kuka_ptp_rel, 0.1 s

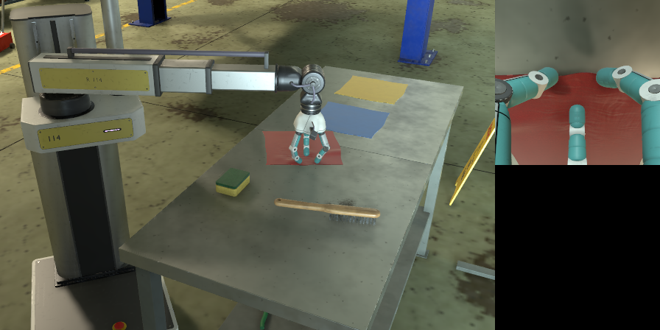R joints -67 124 161 0 -90 -155, 332 667 27, -1 0 -100, -74 -67 0, 44, tips 0 -30 147, 26 15 147, -26 15 147. Torso joints 643. Camera 1637 34 792, -83 28 -48, 32 95 0

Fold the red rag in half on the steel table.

PTP_REL {A1 0.06, A2 -4.4, A3 -4.5, A4 0.00, A5 0.03, A6 -0.06}
GRIP(47.8)
SET_thumb({thumb_x 0.0, thumb_y -2.9, thumb_z 0.0})
SET_index({index_x 3.1, index_y 1.3, index_z 0.4})
SET_middle({middle_x -2.1, middle_y 2.0, middle_z -0.6})
